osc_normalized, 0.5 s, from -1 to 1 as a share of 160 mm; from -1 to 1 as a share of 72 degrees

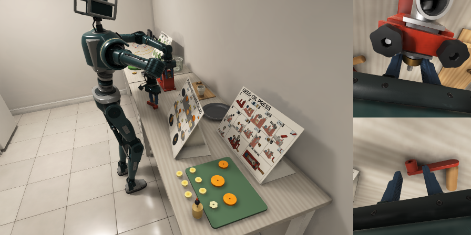R 230 -260 60, 0 0 -100, -31 95 0, 40. L 455 -73 127, 0 -1 -100, 98 -21 0, 33. Base. Camera -249 -1486 785, 39 74 -55, 87 -50 -5

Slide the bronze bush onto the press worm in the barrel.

[0.000, 0.000, 0.000, 0.000, 0.000, 0.000, 0.28, 0.005, 0.019, 0.001, 0.000, 0.000, 0.000, 0.53, 0.000, -0.002, -0.001]
